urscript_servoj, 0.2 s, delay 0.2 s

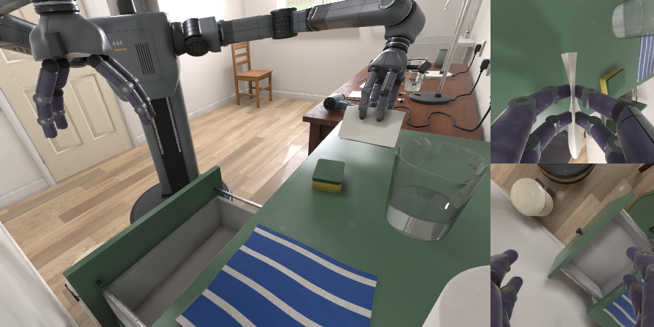R joints 108 15 -90 77 106 -98 -27, 678 39 1008, 0 0 -100, 0 100 0, 151, tips 22 -87 176, 22 87 176, -22 87 176, -22 -87 176. L joints -39 94 41 68 125 -81 106, 590 694 897, 38 -43 -82, 48 -66 58, 0, tips 22 8 177, 22 -8 177, -22 -7 177, -22 11 177. Torso joints 492. Camera 1178 256 1160, -85 10 -52, 16 98 -8
servoj([1.8766, 0.2552, -1.5751, 1.3446, 1.8453, -1.7065, -0.4635]) # right
rq_move(0) # right
set_thumb([0.022, -0.087, 0.176]) # right
set_index([0.022, 0.087, 0.176]) # right
set_middle([-0.022, 0.087, 0.176]) # right
set_ring([-0.022, -0.087, 0.176]) # right
servoj([-0.6808, 1.6465, 0.7225, 1.1797, 2.1849, -1.4054, 1.8471]) # left
rq_move(255) # left
set_thumb([0.022, 0.008, 0.177]) # left
set_index([0.022, -0.008, 0.177]) # left
set_middle([-0.022, -0.007, 0.177]) # left
set_ring([-0.022, 0.011, 0.177]) # left
set_torso([0.492])

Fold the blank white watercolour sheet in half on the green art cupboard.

servoj([-0.6991, 1.5504, 0.6975, 1.0979, 2.5048, -1.3272, 1.7269]) # left
set_thumb([0.022, -0.022, 0.159]) # left
set_index([0.022, 0.035, 0.149]) # left
set_middle([-0.022, 0.035, 0.149]) # left
set_ring([-0.022, -0.031, 0.150]) # left
